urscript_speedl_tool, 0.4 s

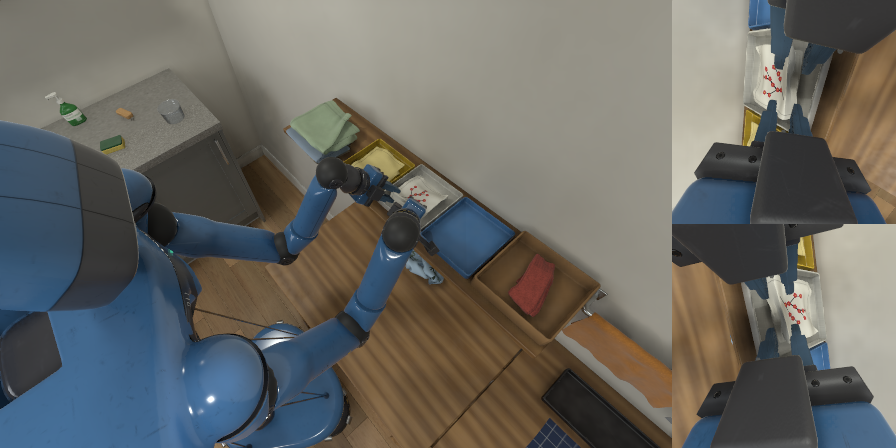R 135 743 510, 24 66 72, 56 -69 45, 22. L 91 744 567, 68 70 22, -56 69 -45, 22. Base. Camera 1138, -7 84 54, 100 9 0

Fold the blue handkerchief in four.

speedl(in_tool([0.003, -0.009, -0.071, -0.12, -0.01, -0.06]), a=5) # right
rq_move(196) # right
speedl(in_tool([-0.005, 0.012, -0.072, 0.14, -0.01, 0.04]), a=5) # left
rq_move(196) # left
set_base([0.000, 0.000, 0.000])
